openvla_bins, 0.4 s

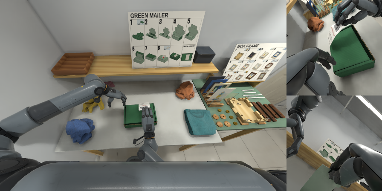R 9 91 610, -6 -66 75, -2 -75 -66, 0, tips 17 41 123, 24 51 125, 6 53 125, -13 49 118. L -179 60 650, -15 68 72, -92 17 -34, 75, tips 17 -1 124, 28 -92 125, 6 -92 124, -17 -92 121. Base. Head 0 53. Camera 714, 0 -60 -80

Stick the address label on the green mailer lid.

124 131 129 128 127 127 1 128 128 128 128 128 128 128 128 128 128 128 128 128 128 128 128 128 128 198 128 128 128 128 128 128 128 128 128 128 128 128 128 128 128 128 128
